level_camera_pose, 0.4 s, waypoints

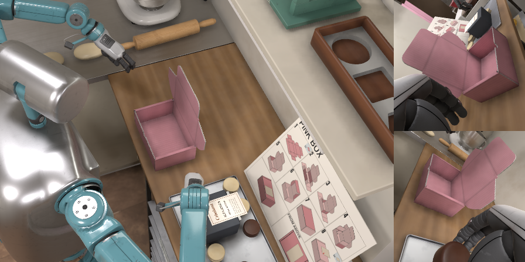R 55 1293 633, 1 100 0, 11 0 99, 45, tips 15 15 124, 21 75 125, 4 75 125. L -179 1292 1119, 28 95 11, -80 17 57, 36, tips 15 -21 124, 21 -72 125, 4 -72 125. Base. Camera 2353, 5 83 56, 100 -6 0
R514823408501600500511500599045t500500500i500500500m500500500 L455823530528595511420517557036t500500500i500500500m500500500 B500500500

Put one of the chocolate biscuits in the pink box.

R498822446501600500511500599031t501512498i499493499m500496499 Li500499500
